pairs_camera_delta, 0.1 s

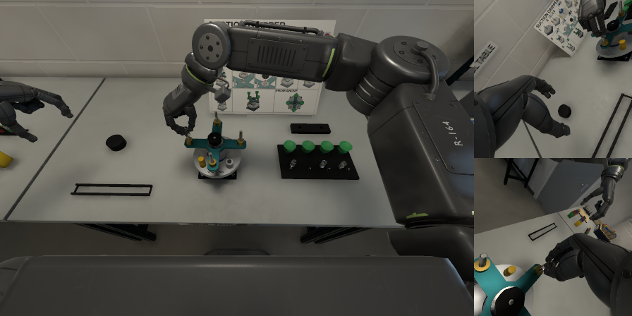R -128 -74 437, 0 54 84, -97 22 -14, 7, tips 12 30 105, 20 50 106, 5 50 106, -8 35 50, -18 34 45. L -398 -71 368, 0 54 84, -42 76 -49, 64, tips 12 -1 105, 20 -78 105, 5 -78 105, -9 -34 56, -18 -33 50. Base. Head 0 57. Camera 493, 0 -54 -84

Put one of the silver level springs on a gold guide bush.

R: position x=+0 y=+3 z=+6 rotation rx=+0.0 ry=+0.1 rz=+0.0 grip=-7 thumb thumb_x=+0 thumb_y=+7 thumb_z=-2 index index_x=-1 index_y=-3 index_z=-1 middle middle_x=+0 middle_y=-3 middle_z=-1 ring ring_x=+0 ring_y=+0 ring_z=+0 little little_x=+0 little_y=+0 little_z=+0 | L: position x=+0 y=+0 z=+0 grip=+1 thumb thumb_x=+0 thumb_y=+0 thumb_z=+0 index index_x=+0 index_y=+0 index_z=+0 middle middle_x=+0 middle_y=+0 middle_z=+0 ring ring_x=+0 ring_y=+0 ring_z=+0 little little_x=+0 little_y=+0 little_z=+0 | base forward=+0 left=+0 turn_left=+0.0
